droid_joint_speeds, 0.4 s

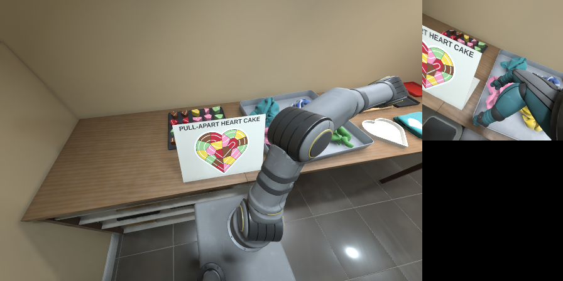R joints 11 21 -63 87 48 95 -61, 317 -267 298, -21 42 -89, 97 -6 -25, 68, tips 13 -1 105, 17 79 107, 3 81 105. Torso joints 580. Base. Head -10 52. Camera 13 145 695, 61 -11 -79, -17 -98 0

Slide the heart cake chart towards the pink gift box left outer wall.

[0.25, 0.57, 0.36, -0.31, 0.37, 0.26, 0.48, 0.25, 0.000, 0.008, 0.001, -0.001, -0.002, -0.002, 0.000, -0.008, 0.000, 0.000, 0.000, 0.000, 0.000, 0.00, 0.00]
